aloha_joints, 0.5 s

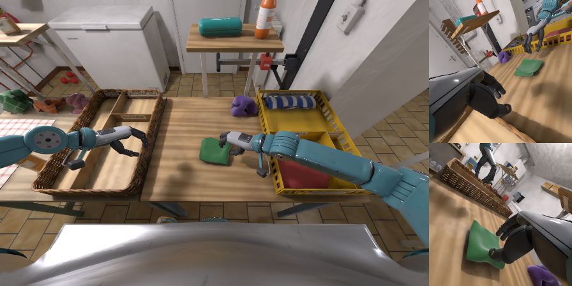R joints 43 46 -69 118 36 -33 18, 416 -52 90, 19 28 -94, 53 78 34, 33, tips 16 23 124, 21 71 125, 4 71 125. L joints 62 85 -84 120 104 -22 -20, 388 269 134, -2 -31 -95, -78 59 -18, 26, tips 15 -27 124, 21 -67 125, 4 -67 126. Torso joints 340. Base. Head 0 57. Camera 127 0 582, 54 0 -84, 0 -100 0
[1.081, 1.487, -1.470, 2.094, 1.822, -0.387, -0.345, 0.27, 0.015, -0.027, 0.124, 0.021, -0.067, 0.125, 0.004, -0.067, 0.126, 0.743, 0.809, -1.200, 2.064, 0.620, -0.578, 0.314, 0.34, 0.016, 0.023, 0.124, 0.021, 0.071, 0.125, 0.004, 0.071, 0.125, 0.340, 0.000, 0.000, 0.000, 0.001, 1.000]

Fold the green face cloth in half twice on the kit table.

[1.082, 1.488, -1.470, 2.095, 1.820, -0.388, -0.343, 0.27, 0.015, -0.026, 0.124, 0.021, -0.067, 0.126, 0.004, -0.067, 0.126, 0.433, 0.727, -1.018, 2.267, 0.087, -0.915, 0.693, 0.36, 0.015, 0.023, 0.124, 0.021, 0.072, 0.125, 0.004, 0.071, 0.125, 0.339, 0.000, 0.000, 0.000, 0.001, 1.000]
